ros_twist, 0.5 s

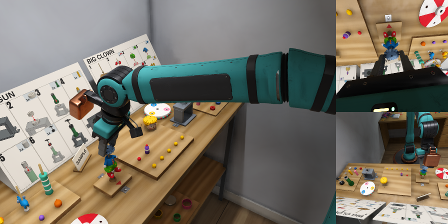R 631 279 138, 27 13 -95, -44 90 0, 41. Camera 50 528 645, 65 -54 -54, -64 -77 -1

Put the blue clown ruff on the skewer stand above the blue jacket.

twist: {linear: {x: 0.001, y: 0.000, z: -0.037}, angular: {x: 0.00, y: 0.00, z: 0.00}}
gripper: {position: 0.036}
